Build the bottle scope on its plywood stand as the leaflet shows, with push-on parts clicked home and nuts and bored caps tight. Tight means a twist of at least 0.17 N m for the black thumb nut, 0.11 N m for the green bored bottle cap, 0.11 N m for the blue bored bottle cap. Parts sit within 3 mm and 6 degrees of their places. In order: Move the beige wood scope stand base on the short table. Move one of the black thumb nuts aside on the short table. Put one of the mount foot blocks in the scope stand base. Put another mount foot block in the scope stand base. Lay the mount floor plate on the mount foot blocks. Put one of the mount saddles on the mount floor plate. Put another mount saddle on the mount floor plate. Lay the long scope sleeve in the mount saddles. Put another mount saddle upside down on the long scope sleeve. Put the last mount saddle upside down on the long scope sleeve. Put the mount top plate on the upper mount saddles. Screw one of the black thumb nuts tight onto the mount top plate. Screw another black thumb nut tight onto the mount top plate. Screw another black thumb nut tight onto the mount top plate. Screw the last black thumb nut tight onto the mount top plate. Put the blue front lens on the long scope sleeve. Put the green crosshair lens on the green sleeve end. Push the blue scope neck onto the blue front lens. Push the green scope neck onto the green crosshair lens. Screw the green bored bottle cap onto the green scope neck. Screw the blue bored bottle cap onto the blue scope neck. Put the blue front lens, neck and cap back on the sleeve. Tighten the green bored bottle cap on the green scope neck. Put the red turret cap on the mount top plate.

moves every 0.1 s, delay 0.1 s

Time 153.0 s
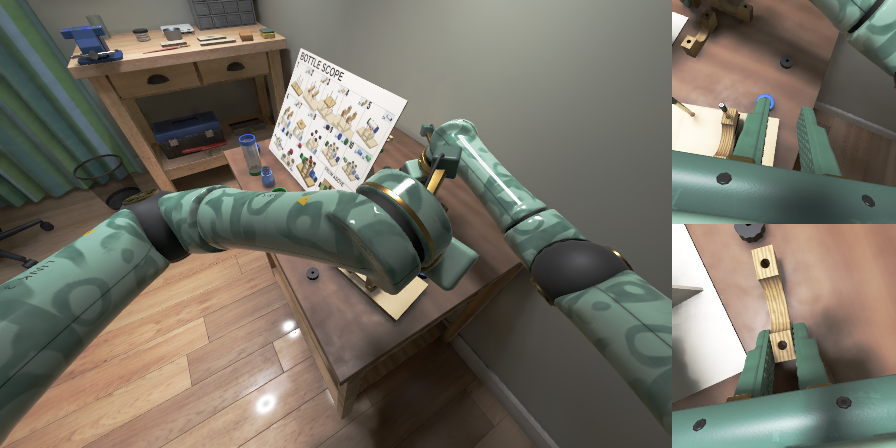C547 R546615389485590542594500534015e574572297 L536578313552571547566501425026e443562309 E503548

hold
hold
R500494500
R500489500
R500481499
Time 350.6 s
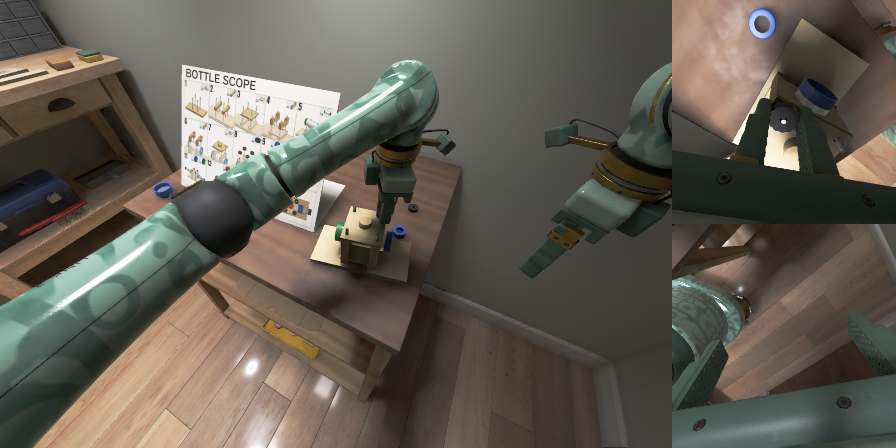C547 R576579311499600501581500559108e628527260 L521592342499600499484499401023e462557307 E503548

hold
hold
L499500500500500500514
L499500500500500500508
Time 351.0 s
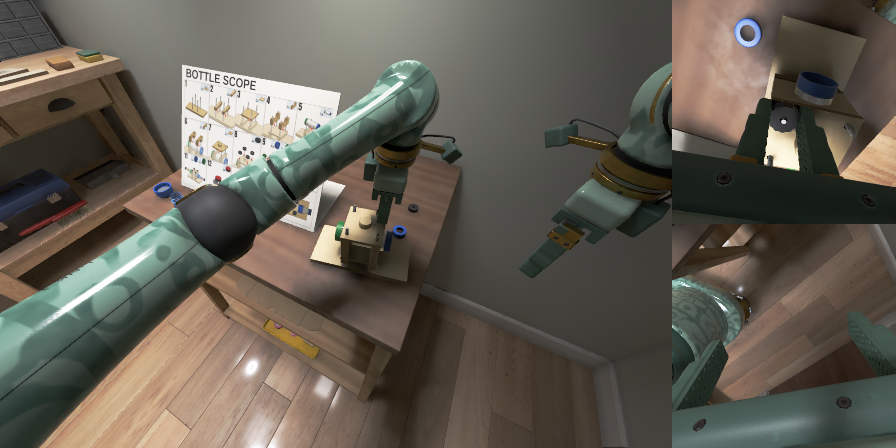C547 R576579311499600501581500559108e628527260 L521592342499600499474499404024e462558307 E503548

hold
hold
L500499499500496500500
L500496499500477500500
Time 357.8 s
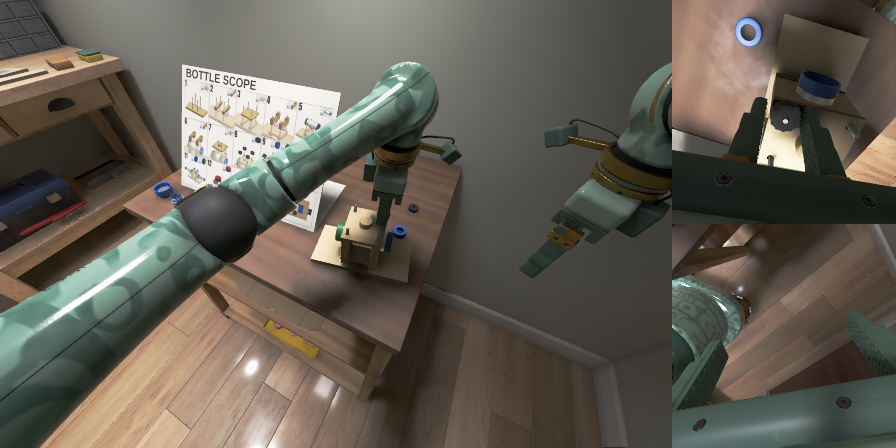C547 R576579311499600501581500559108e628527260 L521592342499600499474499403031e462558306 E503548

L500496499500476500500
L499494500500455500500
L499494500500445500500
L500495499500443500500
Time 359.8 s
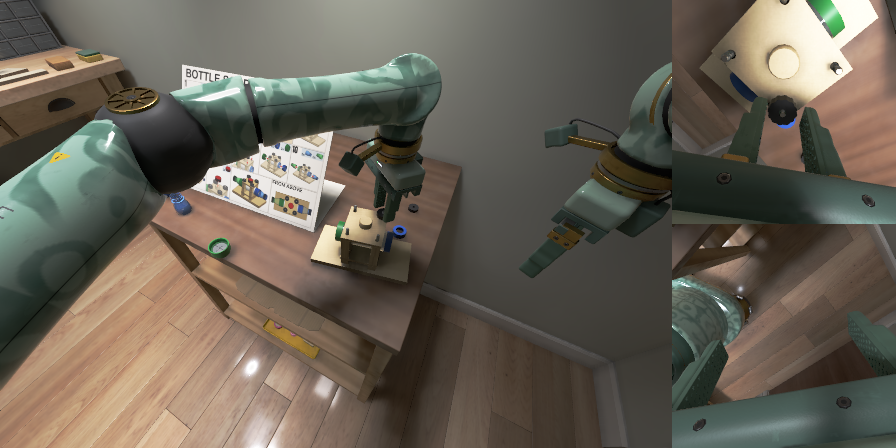C547 R576579311499600501581500559108e628527260 L521590342500600500448500585031e456531310 E503548

L500500499500443500500
L500502499500443499500
L500504500500442499500e504486496
L499505499500447500469
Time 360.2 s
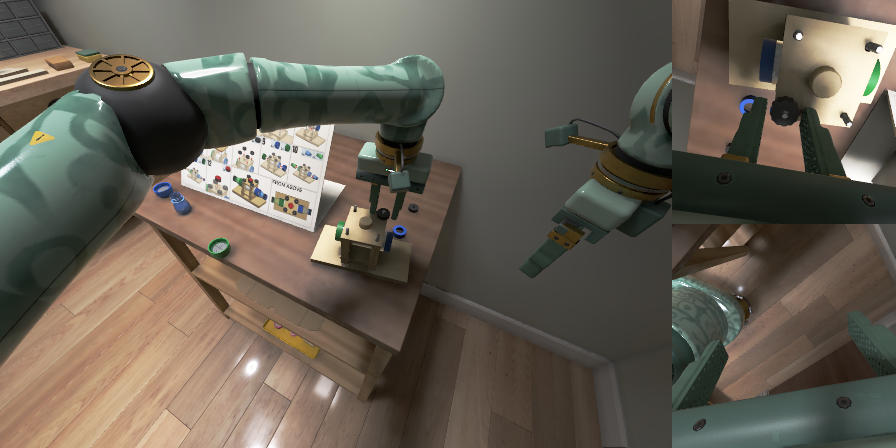C547 R576579311499600501581500559108e628527260 L521590342500600500403500525031e457526309 E503548

L500503499500467500500
L500502499500489500500
hold
L500502499500504500500
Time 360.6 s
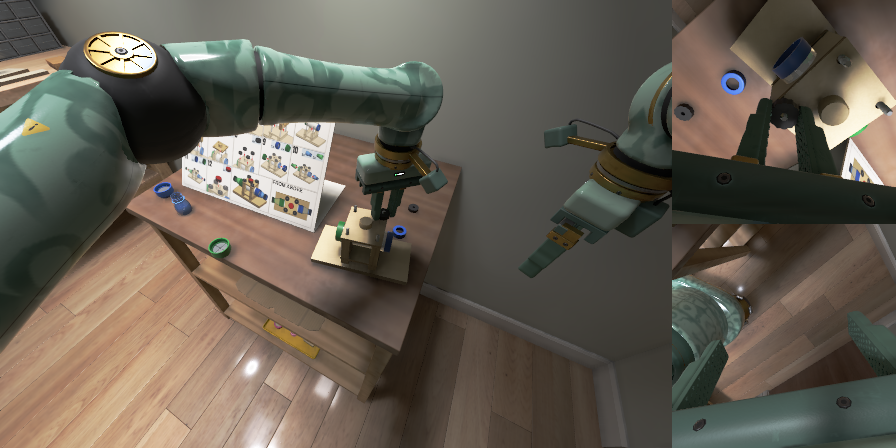C547 R576579312499600501581500559108e629527260 L521592343499600500403499474022e459523308 E503548

L500502499500523500500
L500502499500543500500
L500502499500553500500
L500502499500555500500
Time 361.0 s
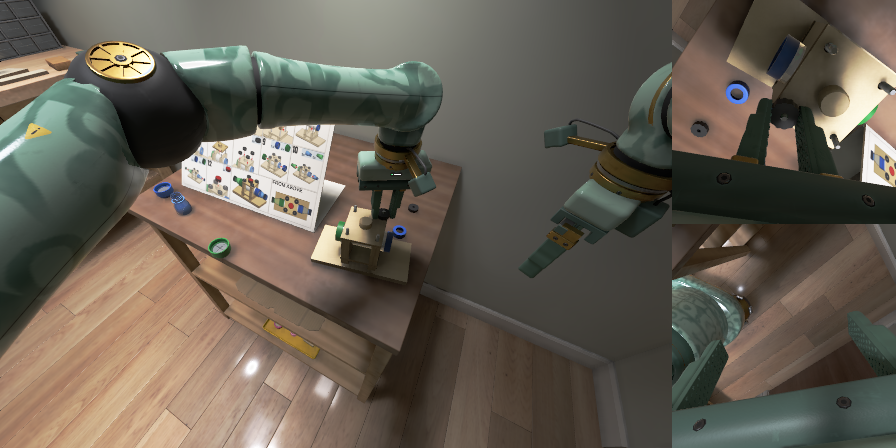C547 R576579312499600501581500559108e628527260 L521592343500600501401500516022e457527309 E503548

L500502499500554500500
L499502499500554500500
L499502499500555500500e498513503
L499503499500555501500
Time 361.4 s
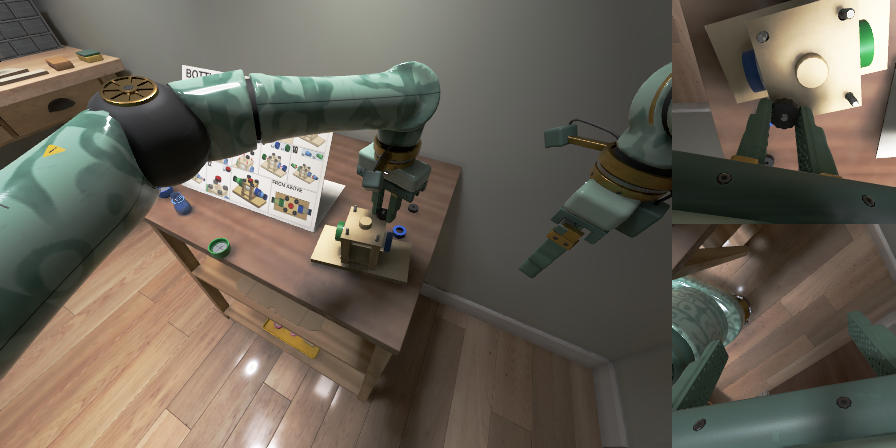C547 R576579312499600501581500559108e628528260 L521592342501600500443500582022e456533310 E503548

L499503500500555501500
L499503500500554500500
L498503500500554500500
L498503500500554500500
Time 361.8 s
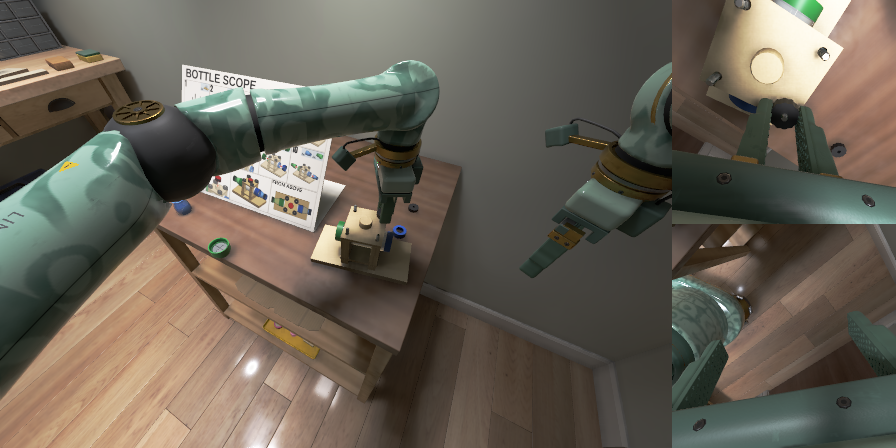C547 R576578311499600501581500559108e628527260 L521591342501600499510500599022e456537311 E503548

L498503501500554500500
L499503501500555500500
L499504501500554500500
L499504501501554500500
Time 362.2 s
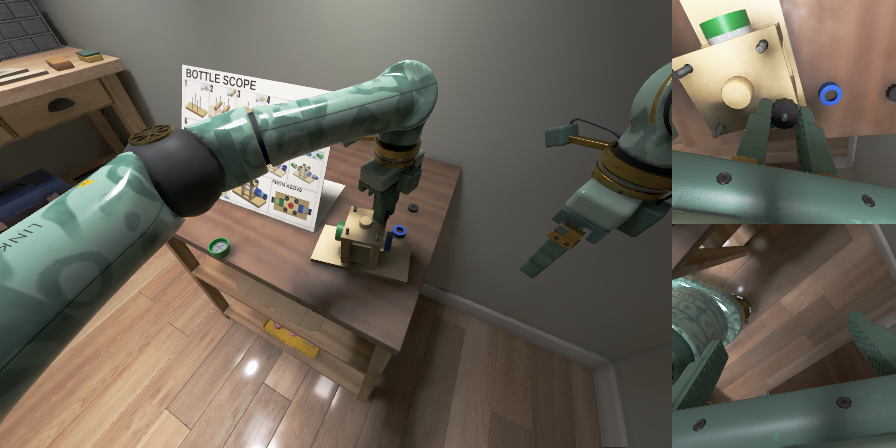C547 R576578311499600501581500559108e629527260 L521591342500600498579501561022e456543311 E503548

L499504501501554500500
L499504502500554500500
L499504502500554500500
L499504501500555500500
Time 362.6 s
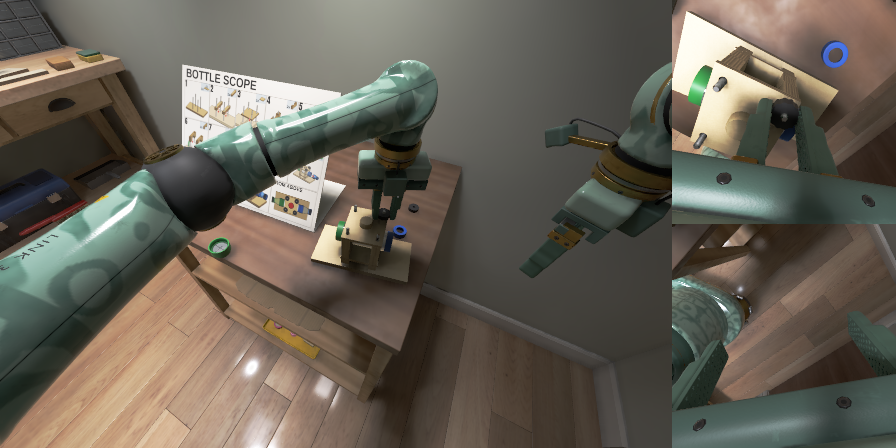C547 R576578311499600501581500559108e629527260 L521591342500600498599500486022e458547310 E503548

L499504501500555500500
L500505501500551500500
L500505501500532499500
L500505501500513499500
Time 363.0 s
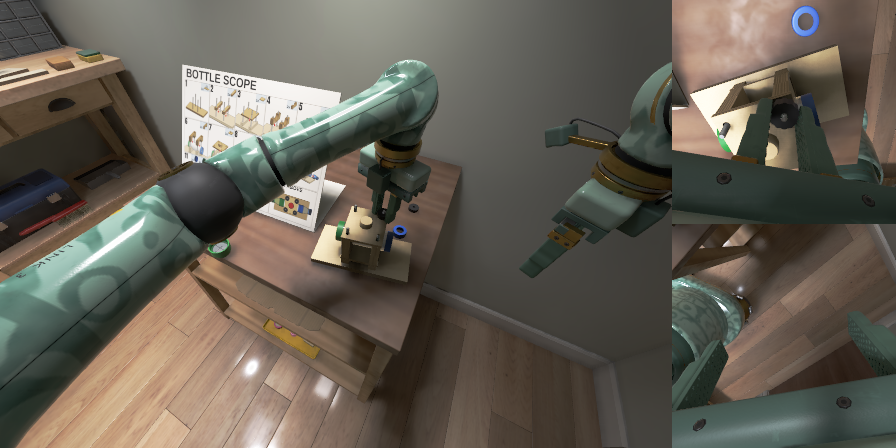C547 R576578311499600501581500559108e629527260 L521592342499600498556499417022e460552309 E503548

hold
hold
L500504501500502500514
L500504501500502500509
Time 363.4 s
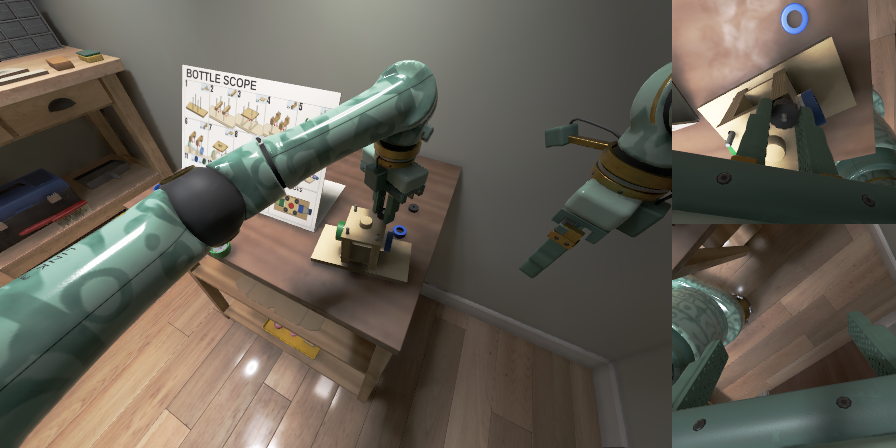C547 R576578311499600501581500559108e629527260 L521592342499600498553499415022e460552309 E503548

hold
L500502499
hold
hold
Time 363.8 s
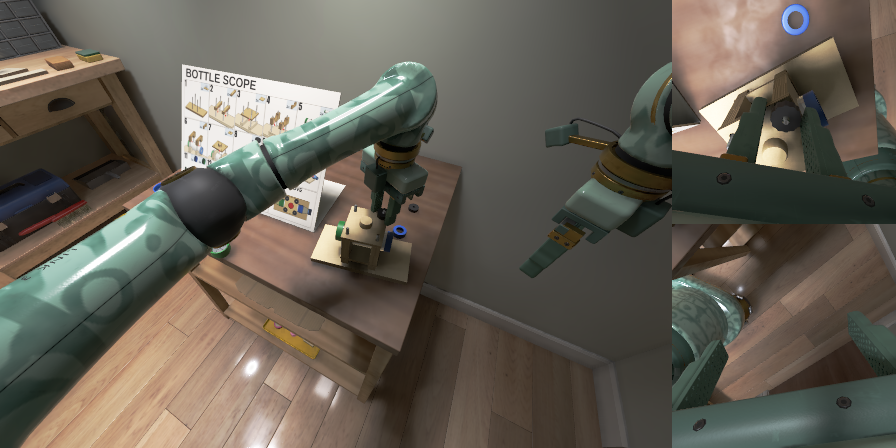C547 R576578311499600501581500559108e629527260 L521592342499600499552499414032e460553309 E503548

R494499507500497500496 L500493499
R485498514500493500474 L498483499
R470498522500488500500 L487470499
R456499528500483500474 L475464498501500500500
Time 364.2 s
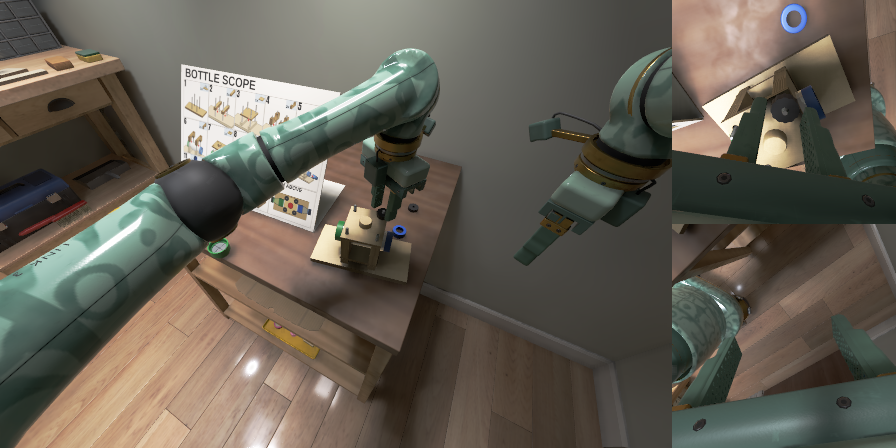C547 R572578316499600500576501565082e626526264 L520587342499600498551499414031e459550309 E503548

R449499534501480499500 L460474497
R450499539501479499490 L451489496
R460500548501478500500 L459498496500501499500
R474500557501477500500 L474500497
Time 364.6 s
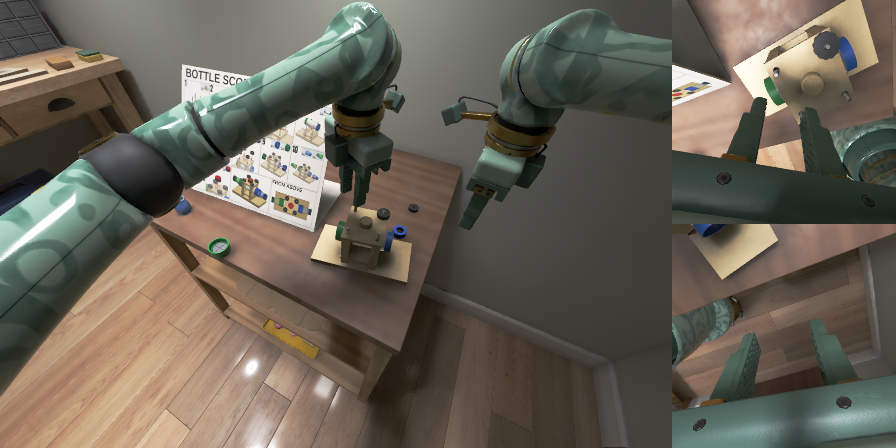C547 R551578332500600500553500585046e611524284 L503578341500600500552500414031e443545312 E503548

R490500562501478500500 L488500498
R501502563501480500500 L496500499499500501500
R506515559501481500500
R506530550502484500500 L499500500
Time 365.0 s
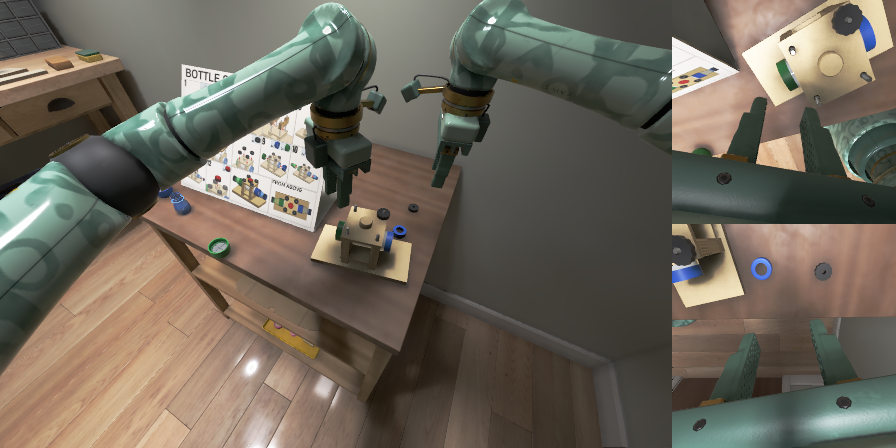C547 R547580362500600498520502598046e586532301 L498578340500600500551500414031e435545313 E503548

R503546532502490500500
R501553516502495499500
R501542507502498499500
R500527503e497512500
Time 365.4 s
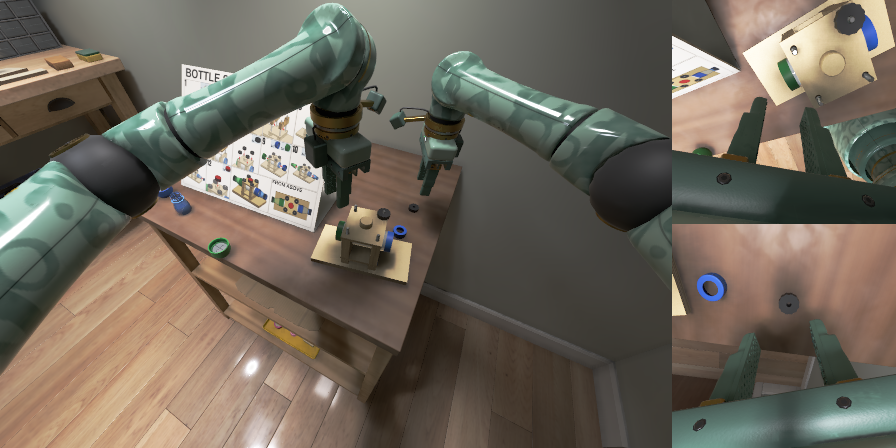C547 R548599371500600499510501599046e577542304 L498579340500600500551500414031e435545312 E503548

R500512501e501503499
R501504500501500500500
R501500500
hold
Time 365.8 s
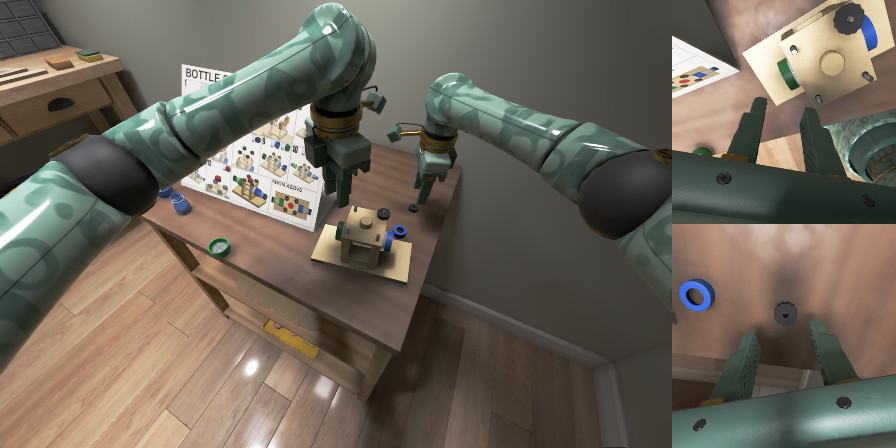C547 R548604371500600500510500600046e576545304 L498578340500600500551500414031e435545313 E503548

R500500499
R499505499
R499511500
R499517501
R498520500
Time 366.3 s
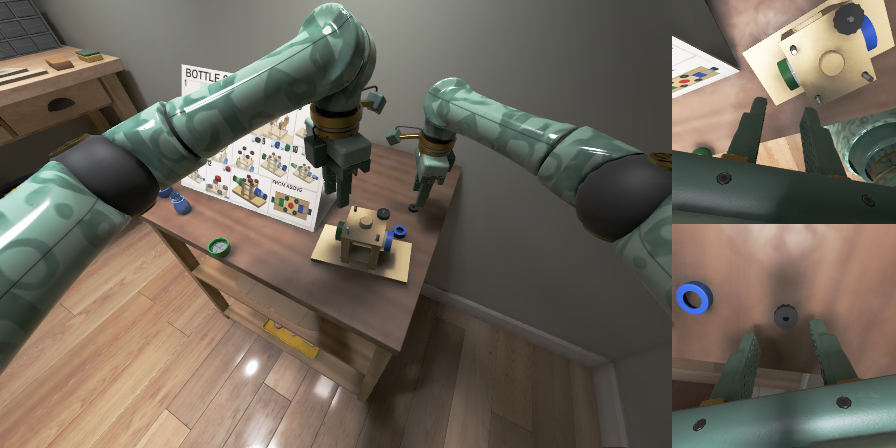C547 R547607371500600500510500600046e574547304 L498578340500600500551500414031e435545313 E503548

R498517500
R499514500
R500511499
R500509499
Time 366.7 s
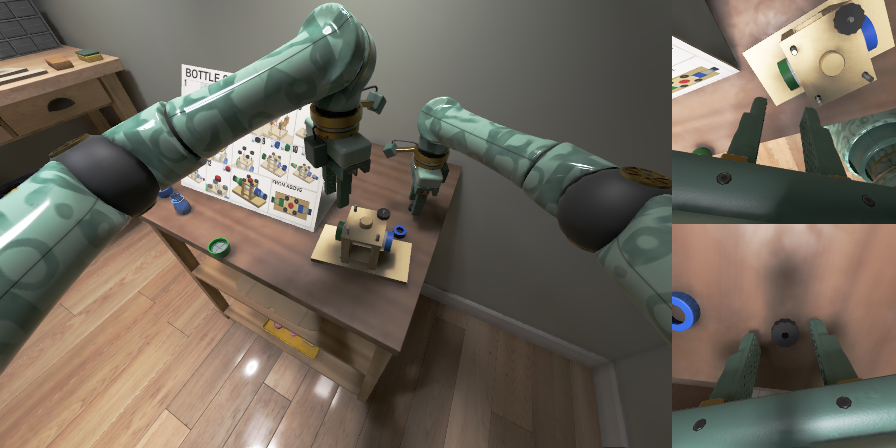C547 R547614372500600500510500600046e573550304 L498578340500600500551500414031e435545313 E503548

R500505500
hold
hold
R500499499500500500460
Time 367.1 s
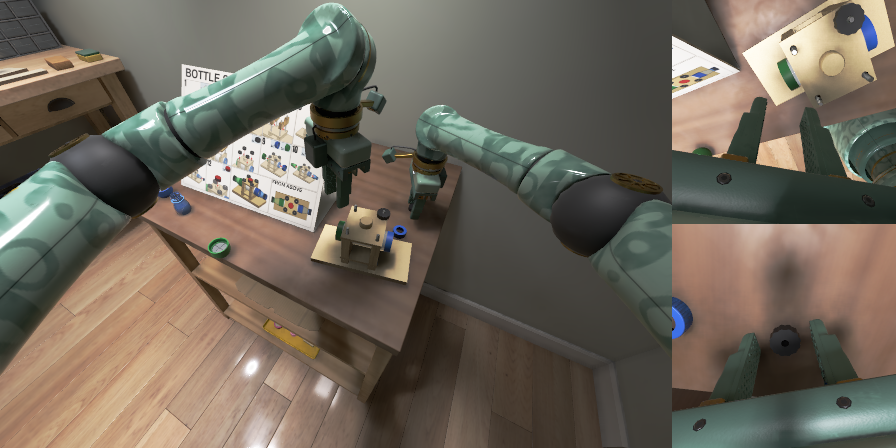C547 R547617372500600500510500600046e572552304 L498578340500600500551500414031e435545313 E503548

R500499499500500500460
R500499499500500500465
hold
R500498500
R500494500
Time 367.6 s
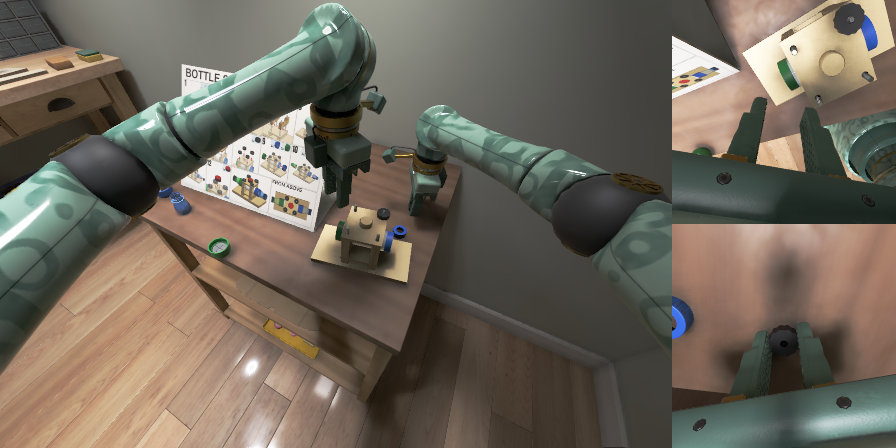C547 R547617371500600500510500600024e572552304 L498579340500600500551500414031e435545313 E503548

R500488499
R500481499
R500476499
R500479499
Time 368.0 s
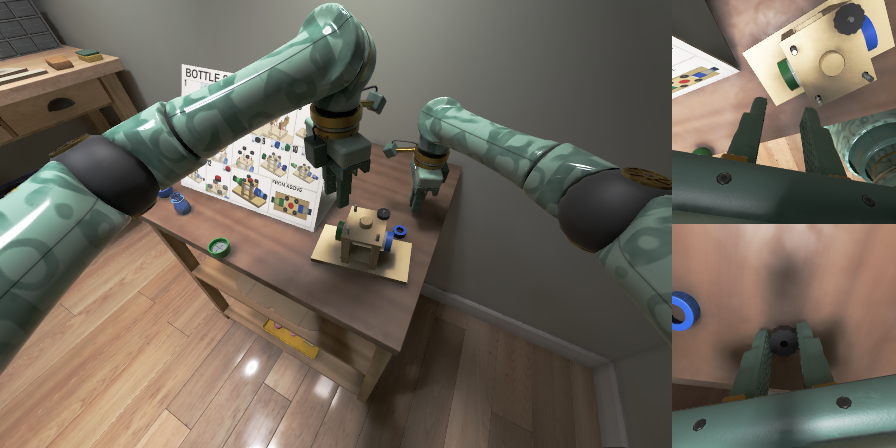C547 R547611371500600500510500600024e574548304 L498578340500600500551500414031e435545313 E503548

R500485499
hold
R500497500
hold
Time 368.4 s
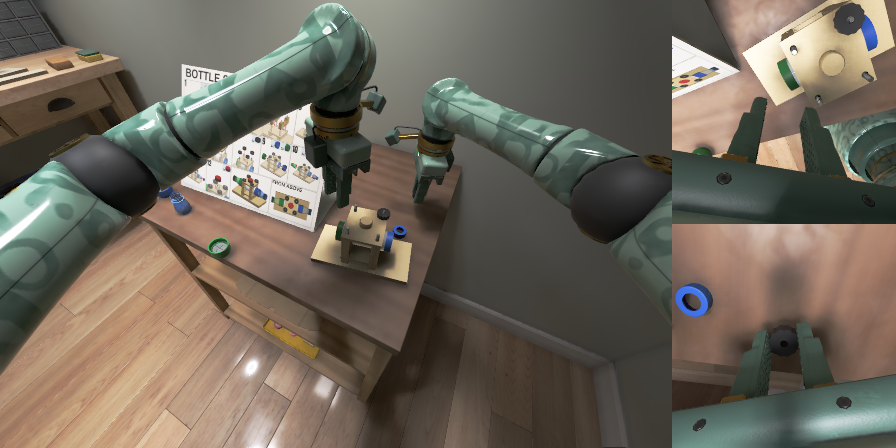C547 R547606371500600500510500600024e574546304 L498579340500600500551500414031e435545313 E503548

hold
L497492503502498497500
L492483509505495493500
L484470517508491488500
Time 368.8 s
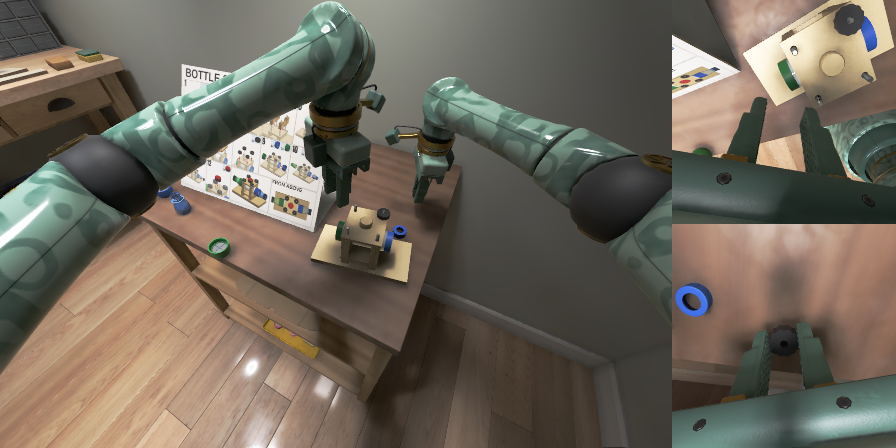C547 R547605372500600500510500600024e574546304 L497576341503600502553500415031e432545312 E503548

L479458524510488483500
L476452527512486478500
L476450528513484474500
L476449529512484472500
